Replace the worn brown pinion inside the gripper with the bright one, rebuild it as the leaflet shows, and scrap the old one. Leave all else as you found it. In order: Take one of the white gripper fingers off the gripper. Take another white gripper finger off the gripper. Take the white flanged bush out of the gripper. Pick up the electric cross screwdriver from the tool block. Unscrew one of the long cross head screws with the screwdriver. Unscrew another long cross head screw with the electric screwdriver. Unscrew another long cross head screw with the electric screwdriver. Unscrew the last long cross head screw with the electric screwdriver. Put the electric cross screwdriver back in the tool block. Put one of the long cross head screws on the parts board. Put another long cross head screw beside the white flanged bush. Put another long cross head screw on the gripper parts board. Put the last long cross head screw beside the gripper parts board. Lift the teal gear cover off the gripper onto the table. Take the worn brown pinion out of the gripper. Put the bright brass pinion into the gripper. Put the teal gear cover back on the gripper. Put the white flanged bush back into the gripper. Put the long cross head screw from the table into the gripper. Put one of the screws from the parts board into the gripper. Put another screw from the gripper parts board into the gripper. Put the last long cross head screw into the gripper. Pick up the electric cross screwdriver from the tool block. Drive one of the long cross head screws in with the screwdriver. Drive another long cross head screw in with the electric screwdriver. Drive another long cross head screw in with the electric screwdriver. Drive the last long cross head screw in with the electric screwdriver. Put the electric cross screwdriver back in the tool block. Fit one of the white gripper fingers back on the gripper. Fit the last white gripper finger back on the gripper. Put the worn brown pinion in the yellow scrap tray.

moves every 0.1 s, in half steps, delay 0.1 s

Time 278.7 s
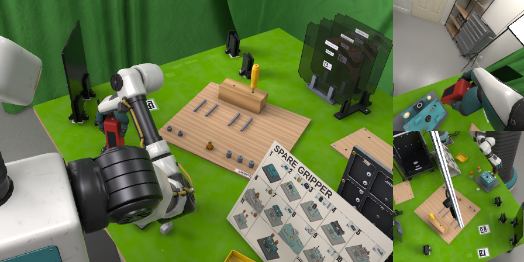C541 R446702483500600499405501533036t514522624i521572626m504574626r488562621l472567609e490689410

R497488497
R497488497
R497488497
hold
hold
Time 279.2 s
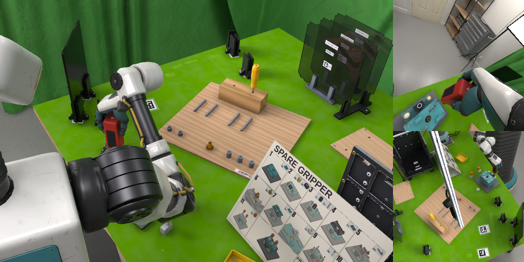C541 R446701482500600499405501533036t514522624i521572626m504574626r488562621l472567609e490689410

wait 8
R499494498
hold
hold
R499494498
hold
hold
hold
hold
hold
R499496496
R499498496
hold
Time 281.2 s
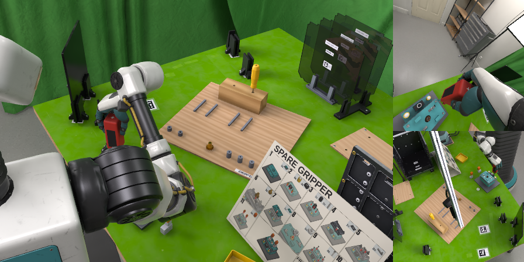C541 R446701483500600499405501533036t514522624i521572626m504574626r488562621l472567609e490689411

R499498498
R499498498
R499500496
R499500496
hold
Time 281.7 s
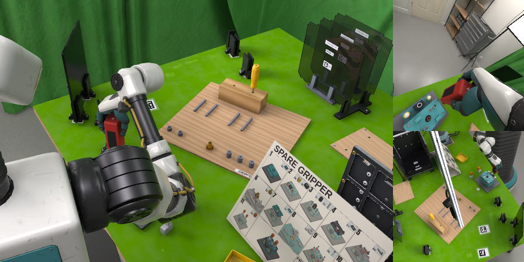C541 R446702483500600499405501533036t514522624i521572626m504574626r488562621l472567609e490689410

R498498499
hold
hold
R499498496
hold
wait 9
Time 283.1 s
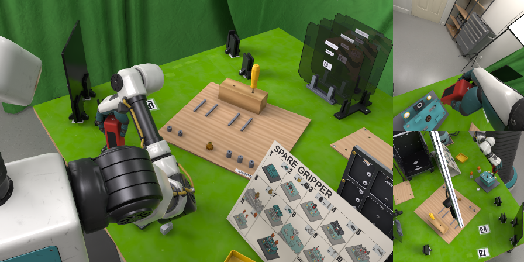C541 R446702482500600499405501533036t514522624i521572626m504574626r488562621l472567609e490689410

R499494498
hold
hold
hold
hold
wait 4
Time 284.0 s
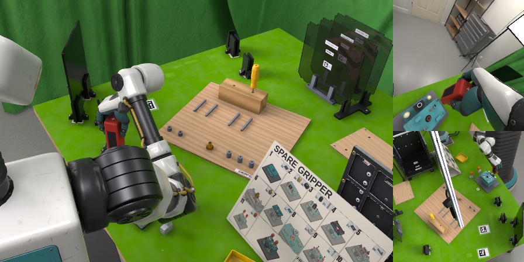C541 R447702483500600499405501533036t514522624i521572626m504574626r488562621l472567609e490689410

hold
R499492496
R499490498
R499488498
R498486499
R497486497
